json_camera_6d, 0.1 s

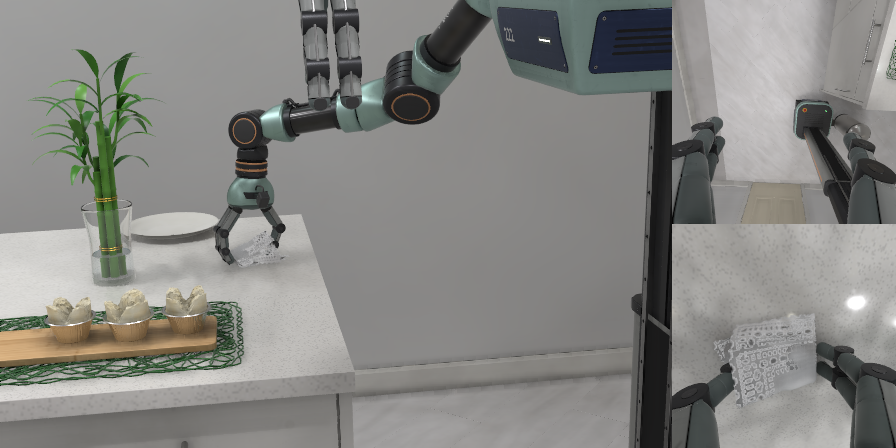R -163 55 1746, -4 98 22, -90 6 -44, 67, tips 0 -42 145, 12 42 147, -12 42 146. L -9 -115 733, 4 97 25, -12 -25 96, 126, tips 0 75 145, 12 -74 147, -12 -74 147. Camera 1415, -4 -97 -25
{"right": {"position": [-0.163, 0.055, 1.746], "rotation": [0.438, 0.212, -0.873, -0.898, 0.059, -0.436], "gripper": 0.067, "thumb": [0.000, -0.042, 0.145], "index": [0.012, 0.042, 0.147], "middle": [-0.012, 0.042, 0.146]}, "left": {"position": [-0.009, -0.115, 0.733], "rotation": [-0.992, 0.068, -0.103, -0.116, -0.246, 0.962], "gripper": 0.126, "thumb": [0.000, 0.075, 0.145], "index": [0.012, -0.074, 0.147], "middle": [-0.012, -0.074, 0.147]}}

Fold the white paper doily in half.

{"right": {"position": [-0.157, 0.056, 1.749], "rotation": [0.438, 0.204, -0.875, -0.888, -0.053, -0.457], "gripper": 0.057, "thumb": [0.000, -0.037, 0.145], "index": [0.012, 0.035, 0.147], "middle": [-0.012, 0.035, 0.146]}, "left": {"position": [-0.009, -0.116, 0.734], "rotation": [-0.992, 0.069, -0.103, -0.117, -0.245, 0.963], "gripper": 0.126, "thumb": [0.000, 0.075, 0.145], "index": [0.012, -0.074, 0.147], "middle": [-0.012, -0.074, 0.147]}}
